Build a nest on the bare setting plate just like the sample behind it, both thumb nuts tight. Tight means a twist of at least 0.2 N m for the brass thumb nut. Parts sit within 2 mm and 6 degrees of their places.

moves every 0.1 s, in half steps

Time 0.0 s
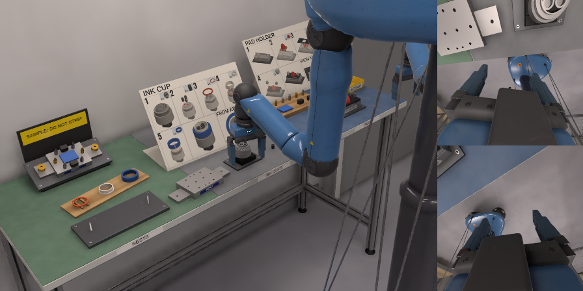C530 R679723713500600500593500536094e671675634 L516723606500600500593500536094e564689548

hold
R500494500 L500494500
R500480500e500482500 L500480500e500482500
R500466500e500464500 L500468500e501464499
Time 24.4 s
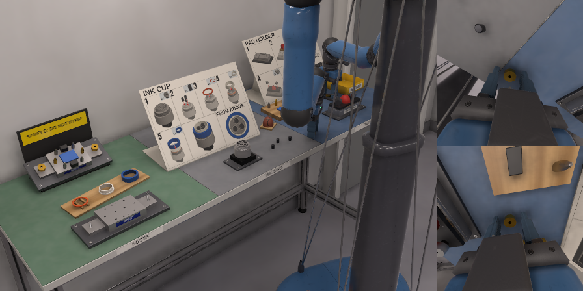C530 R614743766500600500438500578046e644669693 L583743682500600500537500593046e556681607

R500502497
hold
hold
R500500500500500500460 L500500500500500500460
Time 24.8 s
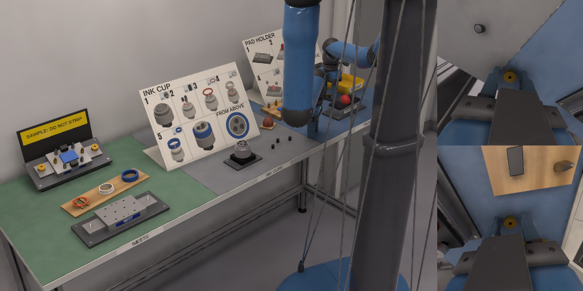C530 R614744765500600500438500578046e644669693 L583744682500600500537500593046e556681607

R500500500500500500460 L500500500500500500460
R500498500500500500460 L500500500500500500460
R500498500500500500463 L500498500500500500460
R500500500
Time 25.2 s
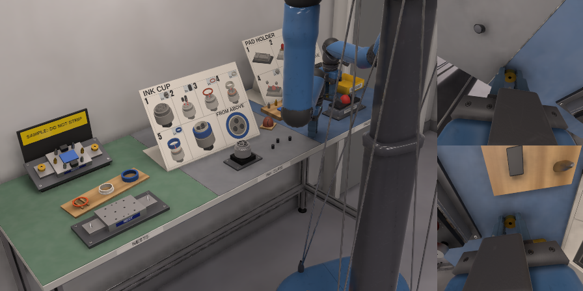C530 R614744765500600500438500578025e644669693 L583744682500600500537500593024e556681607

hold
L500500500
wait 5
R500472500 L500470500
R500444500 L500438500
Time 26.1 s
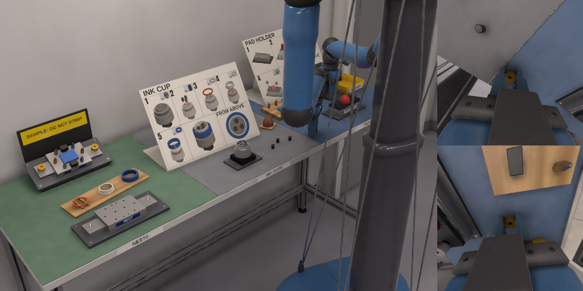C530 R614743765500600500438500578025e644669692 L583743682500600499537500593024e556681607

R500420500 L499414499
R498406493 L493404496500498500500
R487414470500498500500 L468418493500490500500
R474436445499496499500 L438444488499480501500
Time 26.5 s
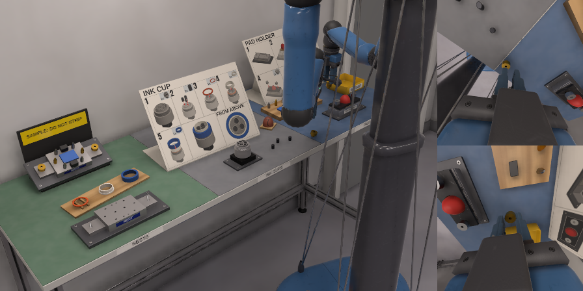C530 R613723763499600501437499578022e644671689 L580722682501600501534499594006e556681607

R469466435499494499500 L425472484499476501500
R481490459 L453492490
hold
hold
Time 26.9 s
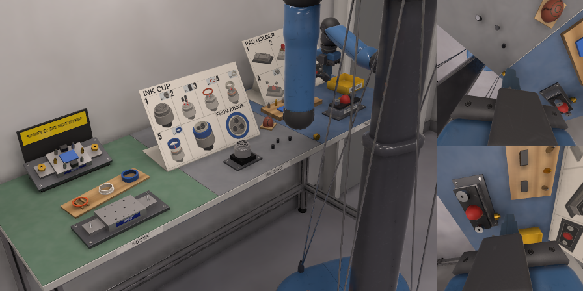C530 R608718754500600501435500576000e644674684 L570718679501600500524500597000e557681603

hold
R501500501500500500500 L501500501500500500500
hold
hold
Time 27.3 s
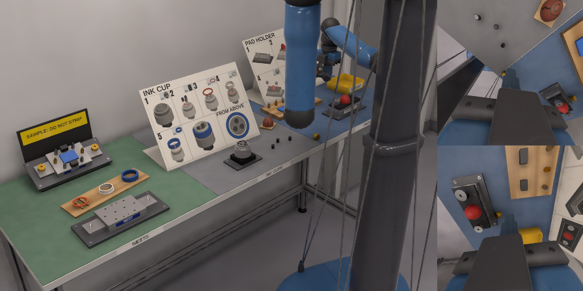C530 R609719754500600500435500576000e644674684 L570719680500600500524500597000e557681604

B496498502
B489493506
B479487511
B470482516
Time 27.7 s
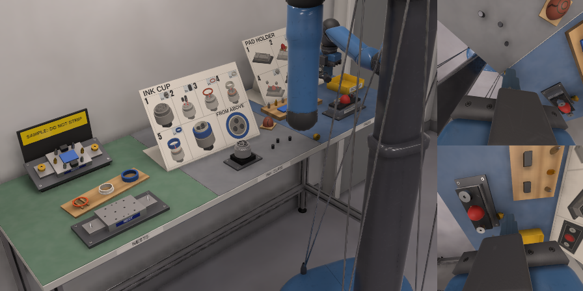C530 R609719751501600500434500575000e647674681 L572719676501600500522500598000e561681599

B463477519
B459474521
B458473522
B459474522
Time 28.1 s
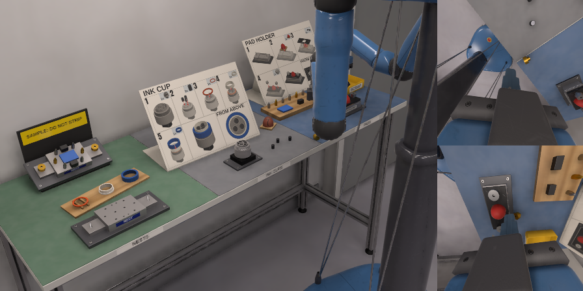C530 R617718738500600501430500571000e659674669 L584719661500600500517500599000e579681582

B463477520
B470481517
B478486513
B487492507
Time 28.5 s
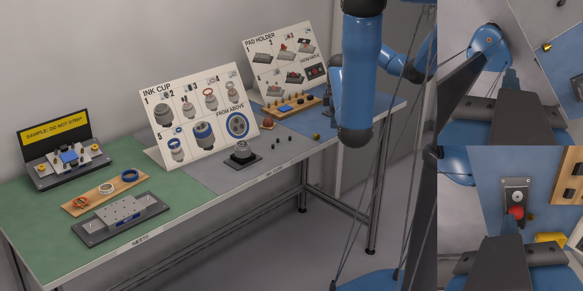C530 R625718726500600501426499567000e669674661 L596718647500600500510500599000e593681570

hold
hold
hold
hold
